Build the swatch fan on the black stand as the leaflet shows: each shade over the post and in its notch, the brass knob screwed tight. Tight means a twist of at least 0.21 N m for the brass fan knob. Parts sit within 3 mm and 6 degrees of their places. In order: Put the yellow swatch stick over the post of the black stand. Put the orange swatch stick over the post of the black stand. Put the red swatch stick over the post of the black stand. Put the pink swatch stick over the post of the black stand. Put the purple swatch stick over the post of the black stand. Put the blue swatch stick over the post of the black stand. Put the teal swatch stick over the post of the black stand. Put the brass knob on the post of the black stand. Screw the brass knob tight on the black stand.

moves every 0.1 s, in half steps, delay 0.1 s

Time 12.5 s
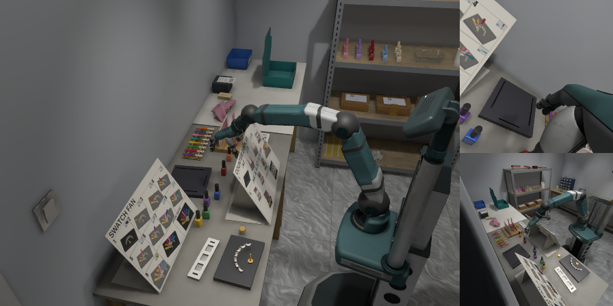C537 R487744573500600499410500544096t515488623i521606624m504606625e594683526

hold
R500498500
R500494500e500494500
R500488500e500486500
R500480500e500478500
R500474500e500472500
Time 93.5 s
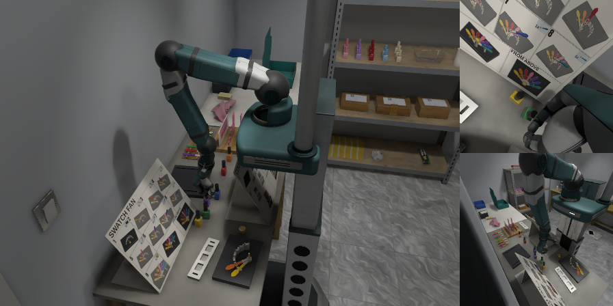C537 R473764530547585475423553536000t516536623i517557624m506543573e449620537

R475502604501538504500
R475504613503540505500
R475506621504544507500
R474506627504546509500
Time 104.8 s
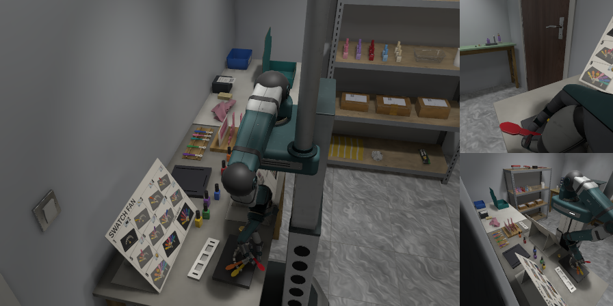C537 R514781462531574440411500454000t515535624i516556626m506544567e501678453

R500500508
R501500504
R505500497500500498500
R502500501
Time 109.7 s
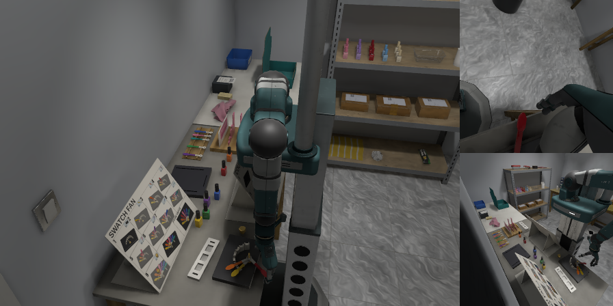C537 R520782459473588540532547418096t515488623i521606624m504606625e520635442

R507520503523454501500
R503528505516468500500
R494522512508482500500
R486510518
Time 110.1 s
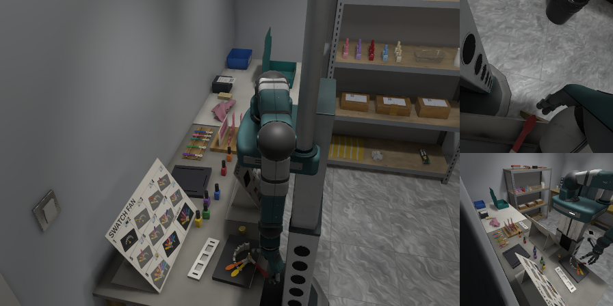C537 R521785459457580542556560443096t515488623i521606624m504606625e524638442

R480504519
R481500517
R490496511
R497494505
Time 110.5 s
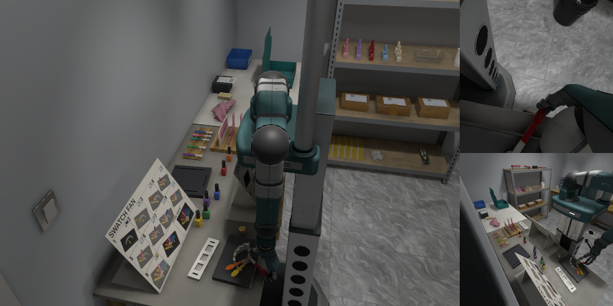C537 R518787463456580542558560445096t515488623i521606624m504607625e520640442

R500488502
R500480500
R500472498500504500500
R499468494500510500500
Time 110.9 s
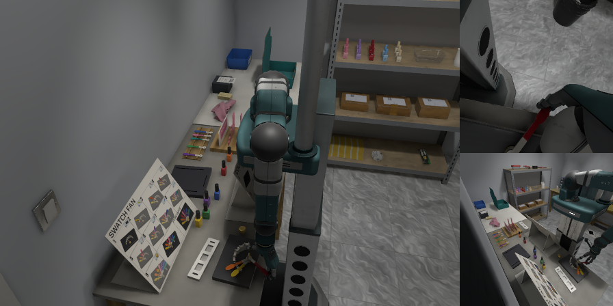C537 R518784463456580541558560445096t515488623i521606624m504607625e520637442

R495478489500524500500
R488490484500538500500
R479494480500554500500
R471494480500568500500
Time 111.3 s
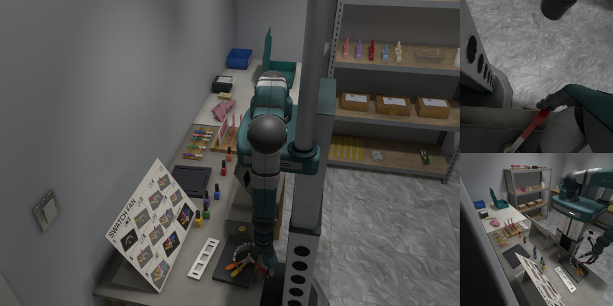C537 R517779461464580548548560436096t515488623i521606624m504607625e517632443

R466494485500576500500
R463494490500576500500
R462494496500576500500
R463496500500576500500
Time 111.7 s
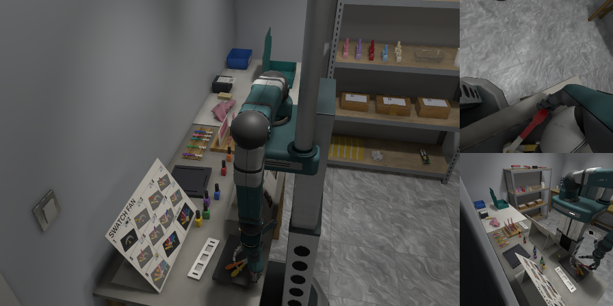C537 R511778458494580560509560421096t515488623i521606624m504607625e507631445

R463498507500576500500
R463498511498576500500
R465500516498574500500
R468500522500574500500
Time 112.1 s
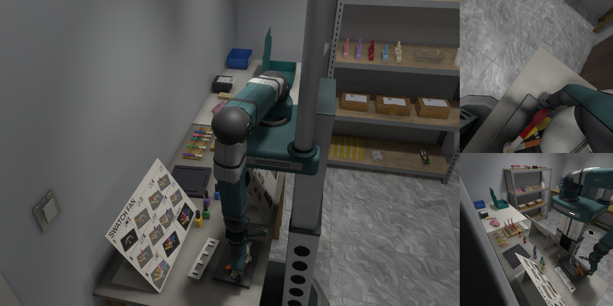C537 R504777459527580554464560429096t515488623i521606624m504607625e495630450

R473500527500576500500
R476498528500574500500
R480498529500568500500
R486500528500562500500
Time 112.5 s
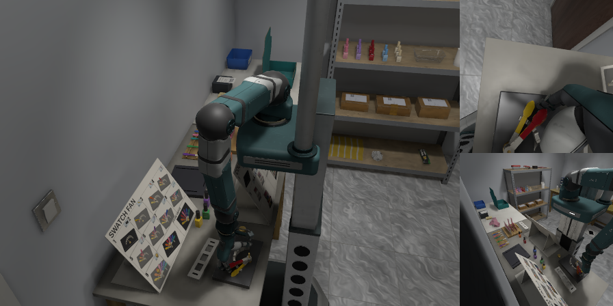C537 R499777464552580531431560459096t515488623i521606624m504607625e485630455

R493500524500548500500
R496500517500534500500
R498500509500518500500
hold
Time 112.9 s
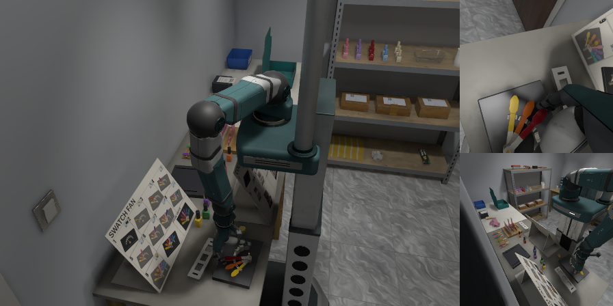C537 R497777468559580510421560487096t515488623i521606624m504607625e479631459

hold
R499504504500506500500
R497508507500512500500
R497512505
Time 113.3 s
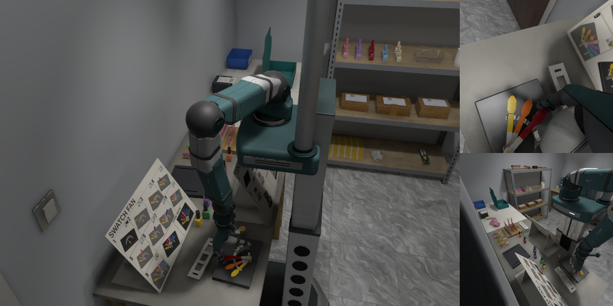C537 R497778468560580507421560491096t515488623i521606624m504607625e479631459

R499516502
R498516500
R496514499
R492508500
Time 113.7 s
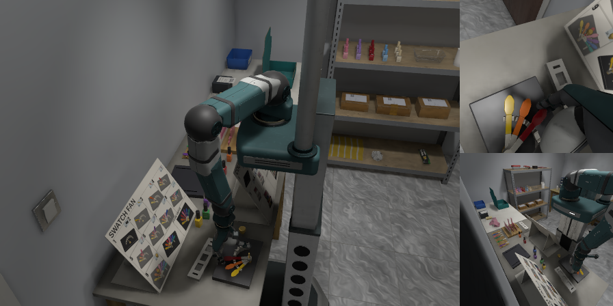C537 R496781469560580505420560493096t515488623i521606624m504607625e478635459

R488502501
R479500499
R475496498m500502500
R477488497
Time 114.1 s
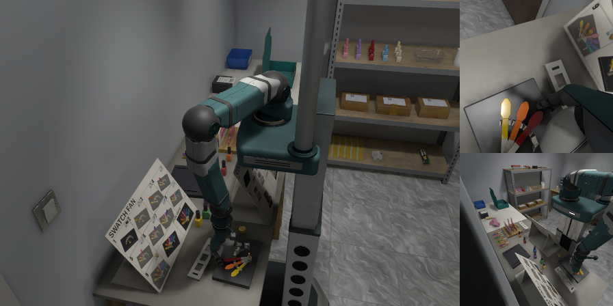C537 R493782469560580505420560493096t515488623i521606624m504605625e476635461

R484476500
R496460501
R506450501
R508464500
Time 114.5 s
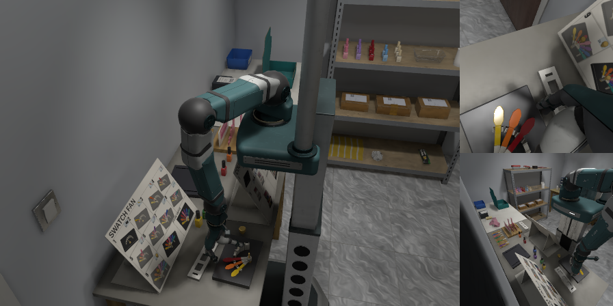C537 R490777468560580505420560493096t515488623i521606624m504607625e474630463

R504486501
hold
hold
hold
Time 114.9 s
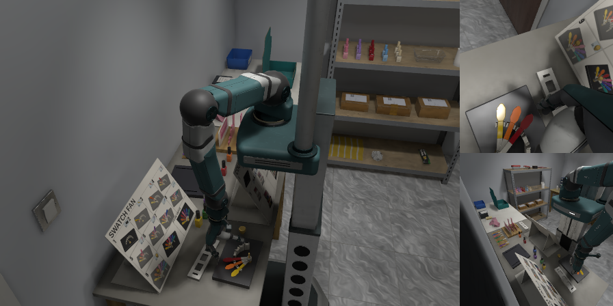C537 R491772469560580505420560493096t515488623i521606624m504607625e475625464

Ri499500500m500493500
Ri497500500m500470495
Ri496500500m501446475
Ri496500500m501449459
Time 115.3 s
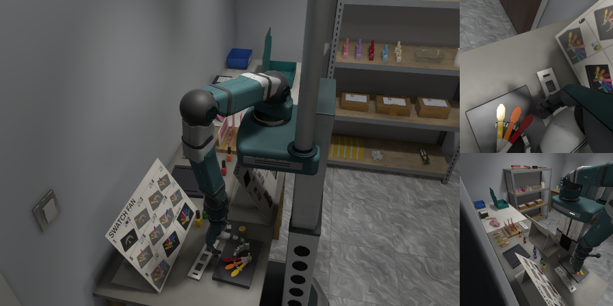C537 R491772469560580505420560493092t515488623i519606624m505585623e475625464

Rm500470458
Rm501490474
Ri499500500
Rm501500496
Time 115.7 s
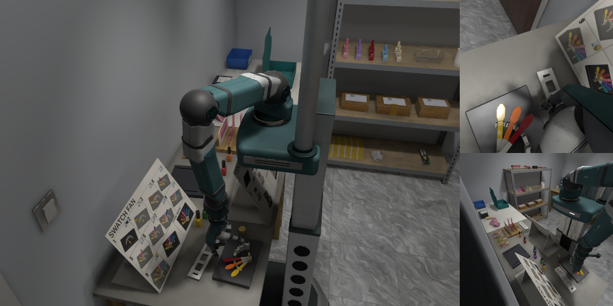C537 R491772469560580505420560493071t515488623i516606624m506544577e475625464

Rm500500498
R500496502500502500500t500510502i499495502
R493480516498504500500t500517501i499489501
R486464536497508503500t500515501i500489501
R477470561497514503500t500511500i500488500
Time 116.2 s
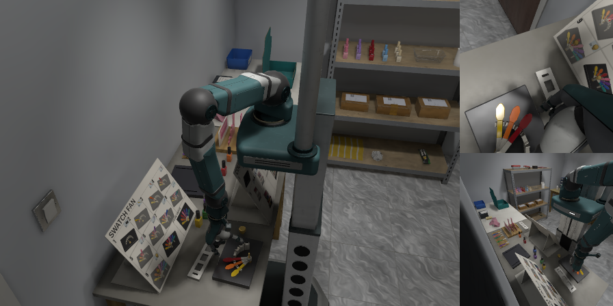C537 R491770470560580504420560494059t515497625i515600625m506544575e474623465

R472486583497520505500t500512500i500488500
R469498589495522505500t500513500i500488500
R469502587496520507500t500512500i500488500
R470500583497520507500t500510500i500488500
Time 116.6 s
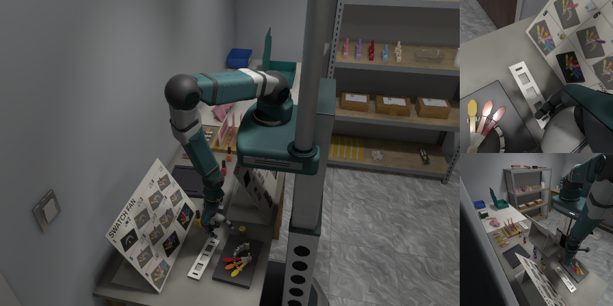C537 R485766485557582494418557503035t515513625i515584625m506544575e462621479

R472498583497520507500t500508500i500488500
R474498582498520509500t500509500i500489500
R474498582500522508500t501503499i501495499m500500499
R476496582500522508500t501516496i502483496m500500497
